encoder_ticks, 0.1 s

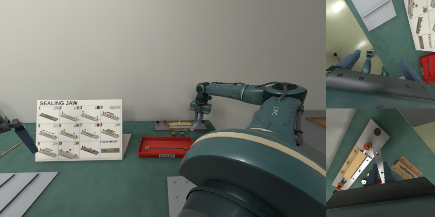R joints 53 107 -64 86 101 -81 69, 269 -648 927, -1 0 -100, -100 -4 1, 17. L joints 113 17 -92 79 -69 98 -117, 479 43 1088, 0 0 -100, 0 -100 0, 110. Torso joints 354. Base. Head -51 28. Camera 86 -71 1311, 55 -69 -47, -78 -63 0
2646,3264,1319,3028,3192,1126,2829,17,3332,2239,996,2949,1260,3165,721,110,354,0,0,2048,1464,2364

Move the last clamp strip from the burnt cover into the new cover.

2634,3132,1432,2905,3109,1039,3077,9,3332,2239,997,2948,1260,3165,721,110,354,0,0,2048,1465,2364
